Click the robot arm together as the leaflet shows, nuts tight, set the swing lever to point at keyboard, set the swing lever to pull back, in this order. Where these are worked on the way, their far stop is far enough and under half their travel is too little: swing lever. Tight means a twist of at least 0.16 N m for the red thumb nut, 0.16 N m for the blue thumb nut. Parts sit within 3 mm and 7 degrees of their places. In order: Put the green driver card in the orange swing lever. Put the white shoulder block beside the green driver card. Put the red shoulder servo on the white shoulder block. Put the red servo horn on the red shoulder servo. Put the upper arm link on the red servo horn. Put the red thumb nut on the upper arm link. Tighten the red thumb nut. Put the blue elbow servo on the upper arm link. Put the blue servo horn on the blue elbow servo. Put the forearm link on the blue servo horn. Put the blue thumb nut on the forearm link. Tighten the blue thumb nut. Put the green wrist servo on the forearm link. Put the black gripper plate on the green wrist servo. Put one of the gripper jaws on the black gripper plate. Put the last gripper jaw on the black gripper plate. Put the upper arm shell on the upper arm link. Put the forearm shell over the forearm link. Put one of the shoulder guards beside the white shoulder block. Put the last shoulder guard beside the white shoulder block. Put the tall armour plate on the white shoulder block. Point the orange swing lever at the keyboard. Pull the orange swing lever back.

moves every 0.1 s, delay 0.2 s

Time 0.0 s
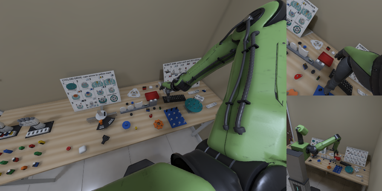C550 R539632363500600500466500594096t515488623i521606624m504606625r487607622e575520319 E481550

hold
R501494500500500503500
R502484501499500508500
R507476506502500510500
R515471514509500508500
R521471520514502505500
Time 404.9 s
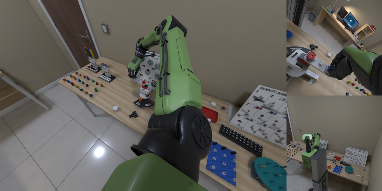C550 R483611392486599509441499419012t514531624i523558626m507559625r489543556e526532352 E442550

hold
R501503500
R501500500e501498500
R501498500e501495500
R500498499
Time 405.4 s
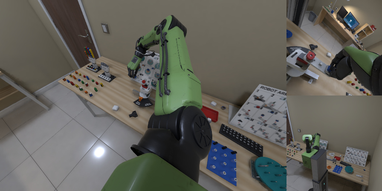C550 R483611392486599509441499419012t515531624i524558626m507559625r489543556e526531352 E442550

R500499499
hold
hold
Rt501511497i499496498m499496498
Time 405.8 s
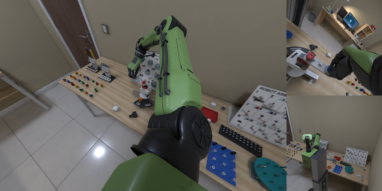C550 R483612391486599509441499419013t515531624i524559625m506559625r489543556e526532351 E442550

Rt501504499i499498499m500498499
Rt500499500i500501500m500501500
Rt500498500i500502500m500502500
Rt500497500i500503500m500503500
Rt500496500i500504500m500504500
Rt500495500i500507500m500506500r500498504
Rt500499500r501497506
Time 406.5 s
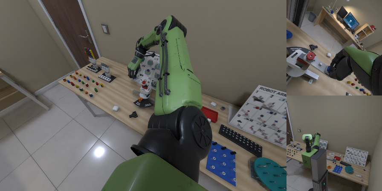C550 R483612391486599508441499419020t515527625i524562625m507563625r489543556e526532351 E442550

Rr501497507
Rr500499506
Rr500500504
R500491500498500499500
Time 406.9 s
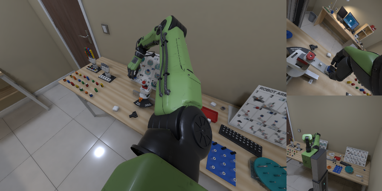C550 R483612391486599508441499419027t515526625i524567625m506567625r490540563e526532351 E442550

R499480500496500497500r500500501
R498469495492501495500
R499462487487502494500
R500462479484502493500
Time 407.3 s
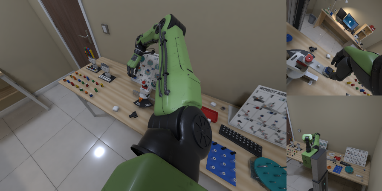C550 R483605390490599503441496419026t515526625i524568625m506567625r490540566e524530351 E442550

R502465474483503493500
R503468472482503492500
R505468472482503491500
R506467473483502490500
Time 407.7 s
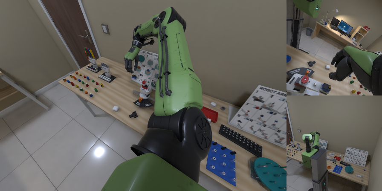C550 R484590380500598479437484424026t515526625i524568625m506567625r490540566e524525350 E442550

R508466474483501490500
R510466476484501489500
R512467478485501489500
R510482489490506495500
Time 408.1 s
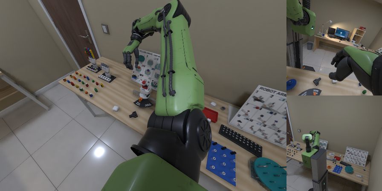C550 R487576369513589457432477431026t515526625i524568625m506567625r490540566e526521348 E442550

R505501502497512503500
R501514512502516508500
R498518516504516510500
R496519518505516510500
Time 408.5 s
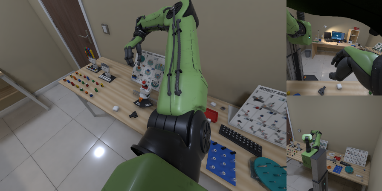C550 R489573368506586450423472443026t515526625i524568625m506567625r490540566e535523348 E442550

R495519519505516510500
R495519520505517510500
R495519520504517510500
R496519521504517509500
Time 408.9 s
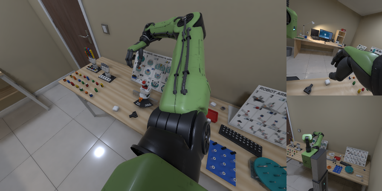C550 R487581376482588457416463460026t515526625i524568625m506567625r490540566e544531348 E442550

R495518522503517508500
R494518521504517509500
R493518521504517510500
R490518520505516510500
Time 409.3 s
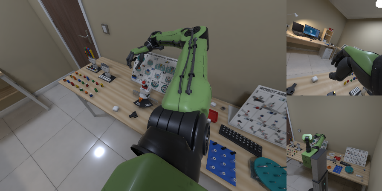C550 R484589385461586468414454479026t515526625i524568625m506567625r490540566e551540347 E442550

R486517518507515510500
R481516515509514511500
R479514513510513511500
R477512512510513511500
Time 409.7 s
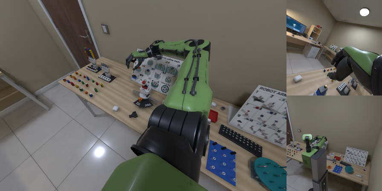C550 R478596393444581486419442492026t515526625i524568625m506567625r490540566e557551345 E442550

R476511512510514511500
R474509511510515510500
R473507510509515509500
R472505509509516509500
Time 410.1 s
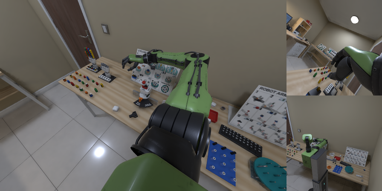C550 R467600399431572509427431499026t515526625i524568625m506567625r490540566e559563343 E442550

R471504507508517508500
R470501505507517507500
R469499503507518506500
R467497501506518505500
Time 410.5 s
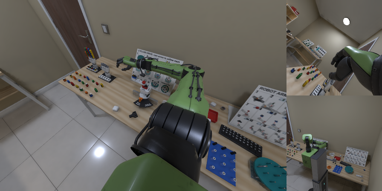C550 R456601403429562532436423507026t515526625i524568625m506567625r490540566e558578340 E442550

R467494497504518504500e477543490
R467491493502518503500e471540488
R468487489501517502500
R469488484499515500500
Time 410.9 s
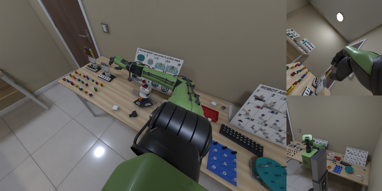C550 R443599403437556554444419518026t515526625i524568625m506567625r490540566e550594336 E442550

R471485482498513499500
R473483477497512497500
R475481472495510496500
R477480467494507495500
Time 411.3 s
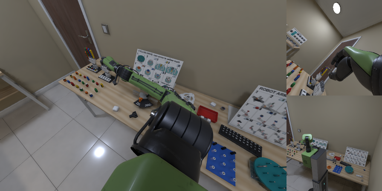C550 R431593396449558563448421531026t515526625i524568625m506567625r490540566e533609330 E442550

R480479463493505495500
R483478459493503494500
R485478456492501493500
R488478452492498492500
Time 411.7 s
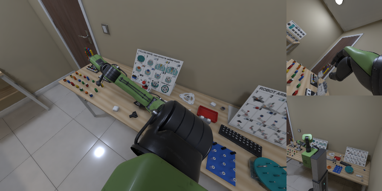C550 R423585381459567561445428542026t515526625i524568625m506567625r490540566e512616325 E442550

R491478450493496492500
R494479448493494492500
R495482450493492492500
R485498470495493494500
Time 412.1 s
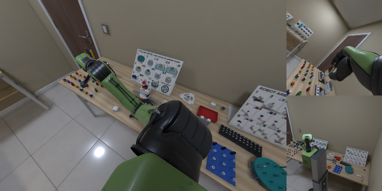C550 R420576360464577552436439546026t515526625i524568625m506567625r490540566e491616317 E442550

R471517498497495496500
R465533517497497498500
R467539523
R471544523499499501500
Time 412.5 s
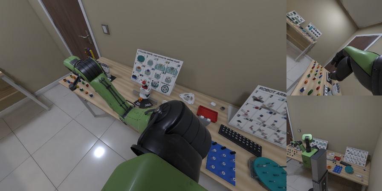C550 R410581355465582545428446544026t515526625i524568625m506567625r490540566e481615311 E442550

R474546521
R479546518
R483544516499500501500
R490531511
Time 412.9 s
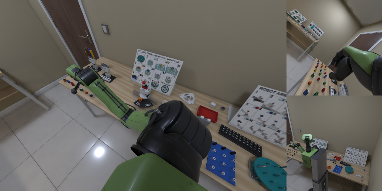C550 R399599364464583543428446543026t515526625i524568625m506567625r490540566e484619308 E442550

R496514504500500501500
hold
hold
hold
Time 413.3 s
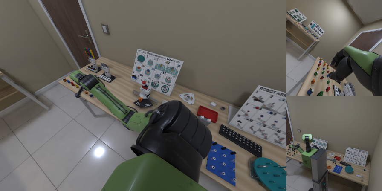C550 R396607366464583543428446544026t515526625i524568625m506567625r490540566e486620306 E442550

hold
R500500501
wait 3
B500500498
B500500495
B500500495
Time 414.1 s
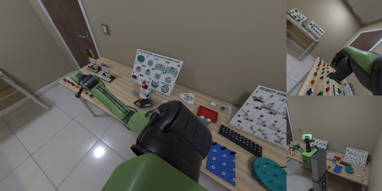C550 R396607366464583543428446544026t515526625i524568625m506567625r490540566e486620307 E442550

B498500495
B492500490
R501499500 B484500481
B476501471
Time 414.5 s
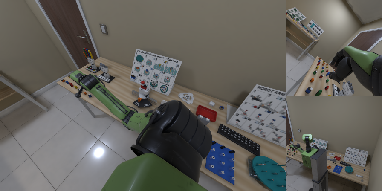C550 R397607366464583543428446544026t515526625i524568625m506567625r490540566e486620306 E442550

R504498499 B468501462
R503499500 B460502454
B453502446
B447503438
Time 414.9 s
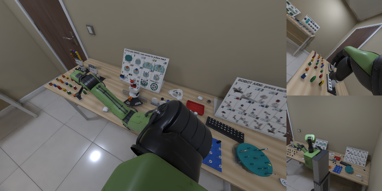C550 R397607367464583543428446544026t515526625i524568625m506567625r490540566e486620306 E442550

R501499499500500500500 B442504432
R502499499 B438504426
B434505423
B430505419
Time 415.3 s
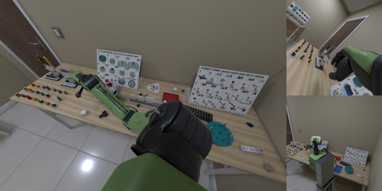C550 R397607367464583543428446544026t515526625i524568625m506567625r490540566e486620307 E442550

B429505417
B428506416
R500499500 B428506415
B428506417
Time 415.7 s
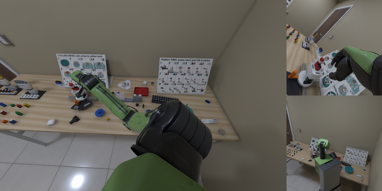C550 R397607367464583543428446544026t515526625i524568625m506567625r490540566e486620307 E442550

B431505421
B434505423
B438505427
B443504433
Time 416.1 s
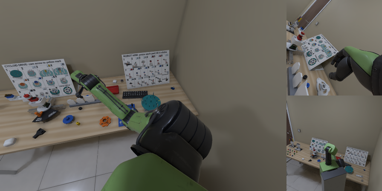C550 R397607367464583543428446544026t515526625i524568625m506567625r490540566e486620307 E442550

B448503441
B454503448
R498500499 B461502455
B468502464
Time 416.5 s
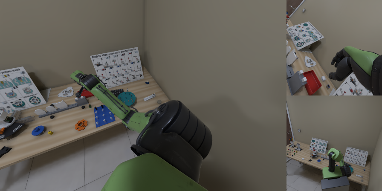C550 R397606367464583543428446544026t515526625i524568625m506567625r490540566e485620307 E442550

B476501474
R498501501 B485501483
R497501500 B493501491
hold
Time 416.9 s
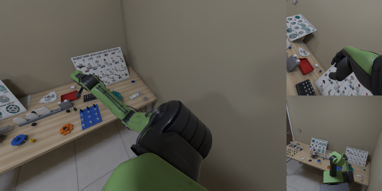C550 R396606367464583543428446544026t515526625i524568625m506567625r490540566e485620307 E442550

R498501501500500500500
hold
R501500500
hold
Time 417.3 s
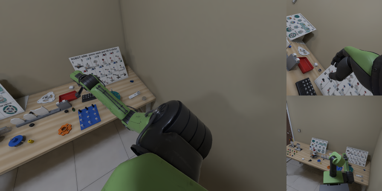C550 R396607367464583543428446544026t515526625i524568625m506567625r490540566e486620307 E442550

hold
hold
hold
hold
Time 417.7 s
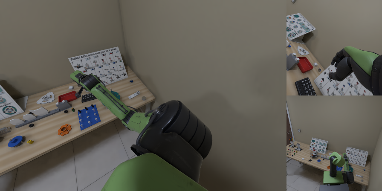C550 R396607367464583543428446544026t515526625i524568625m506567625r490540566e486620307 E442550

R500501500 B500500500
R500506500e500506500
R500514500e500514500
R500521500e500521500
R500526500e501524499
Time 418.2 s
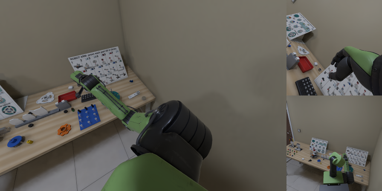C550 R397607367464583543428446544026t515526625i524568625m506567625r490540566e486620307 E442550

R500527500e502524499
R500524499e501522499
R500521499e500521500
R500521500e500521500
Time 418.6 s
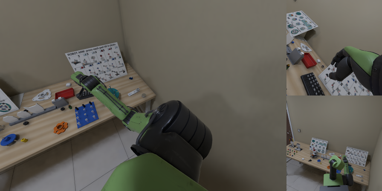C550 R397609367463583543428446544026t515526625i524568625m506567625r490540566e486621306 E442550

R500521500e499521500
R500520500e499521500
R500519500e499521501
R499514500e497518502
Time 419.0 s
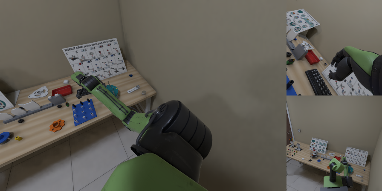C550 R397608367464583543428446544026t515526625i524568625m506567625r490540566e486621306 E442550

hold
hold
hold
hold
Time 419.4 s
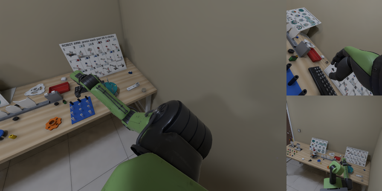C550 R396606367463583543428445544026t515526625i524568625m506567625r490540566e486620307 E442550

hold
R505508513497504498500t500496500i499503500m500504500
R511514527493508496500t500494500i499506500m500506500
R516518538490511495500
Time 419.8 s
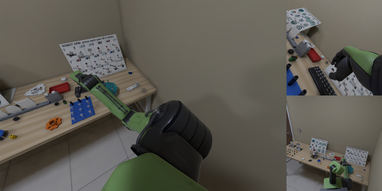C550 R397608368465584542429447546028t515525625i524568625m506568625r490540566e486620308 E442550

R520519543490513495500i500503500m500503500
R525517544490514495500
R528515543490515495500
R531513542490516496500
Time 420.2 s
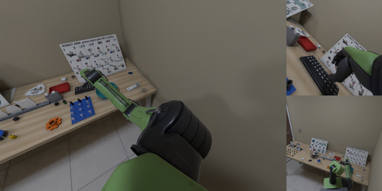C550 R405616385478591535435460565038t515520625i523573625m507573625r490540566e488614317 E442550

R532511541491516497500
R535509539492516497500
R537507537492517498500
R538505535492517498500
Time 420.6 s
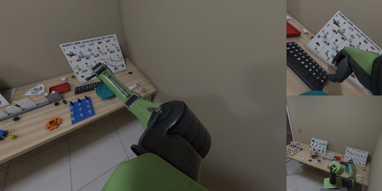C550 R419621401490596525451473583038t515520625i523574625m507574625r490540566e491607327 E442550

R539505533493517498500
R541503531494517499500
R542503529494517499500
R543501527494518500500
